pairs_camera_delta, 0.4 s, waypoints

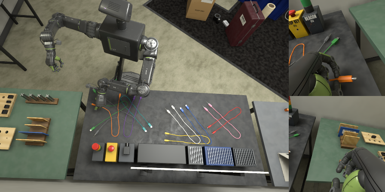R -593 -193 1170, 30 51 81, -36 84 -40, 4, tips 17 33 106, 18 61 108, 6 44 74, -10 40 66, -21 39 59. L -375 80 1282, -43 41 80, -15 -91 38, 0, tips 16 -38 106, 23 -53 108, 7 -45 63, -10 -43 56, -22 -42 51. Base. Camera 1258, 6 -40 -92

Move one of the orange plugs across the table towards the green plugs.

R: position x=+0 y=+0 z=+0 thumb thumb_x=+0 thumb_y=+0 thumb_z=+0 index index_x=+0 index_y=+0 index_z=+0 middle middle_x=+0 middle_y=+0 middle_z=+0 ring ring_x=+0 ring_y=+0 ring_z=+0 little little_x=+0 little_y=+0 little_z=+0 | L: position x=-3 y=+15 z=+30 rotation rx=+0.3 ry=-1.7 rz=-4.2 thumb thumb_x=+2 thumb_y=-4 thumb_z=-1 index index_x=-3 index_y=+4 index_z=-2 middle middle_x=+0 middle_y=+0 middle_z=+0 ring ring_x=+0 ring_y=+0 ring_z=+0 little little_x=+0 little_y=+0 little_z=+0 | base forward=+0 left=+0 turn_left=+0.0
